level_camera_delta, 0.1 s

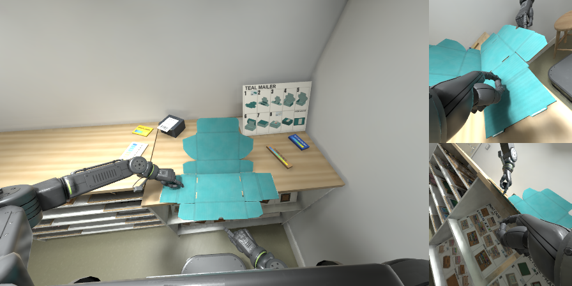R 82 709 104, -23 92 31, -57 -38 72, 0, tips 28 65 79, 24 93 102, 4 33 54, -9 32 49, -19 32 46. L -205 644 306, 2 100 0, -99 2 -14, 0, tips 28 -66 80, 25 -92 102, 5 -34 54, -8 -31 49, -18 -32 45. Base. Head -3 48. Camera 1511, 0 74 67, 100 0 0

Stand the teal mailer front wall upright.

R448501502502499502500t500500500m500500500r500500500l501500500 L498506499500500503500t500500500i500515503m500500500r500500500l500500500 B500500500 E499500
